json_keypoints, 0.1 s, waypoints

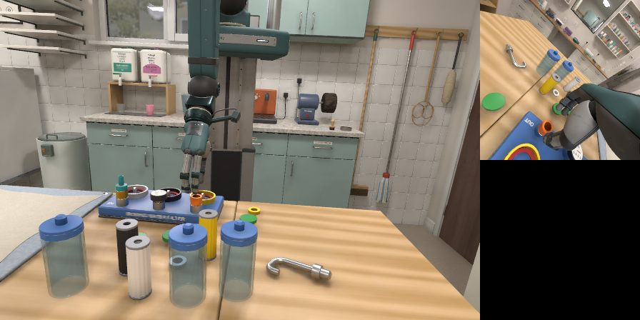R 517 -76 100, 1 0 -100, 98 -19 1, 49, tips 15 15 124, 21 79 125, 4 79 125. Base. Camera 1137 -35 325, -96 9 -26, 8 100 5
{"arm": {"points": [516.4, -75.6, 219.6, 483.4, -69.3, 99.3, 551.4, -82.7, 99.9], "thumb": [15.5, 14.8, 124.2], "index": [21.2, 78.9, 125.3], "middle": [3.8, 79.2, 125.0]}, "base": [0.0, 0.0, 0.000]}

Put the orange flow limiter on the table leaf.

{"arm": {"points": [514.0, -76.7, 216.4, 480.5, -69.9, 96.2, 549.0, -83.2, 96.6], "thumb": [15.6, 14.1, 124.2], "index": [21.1, 78.9, 125.3], "middle": [3.8, 79.3, 125.0]}, "base": [0.5, 0.0, -0.001]}
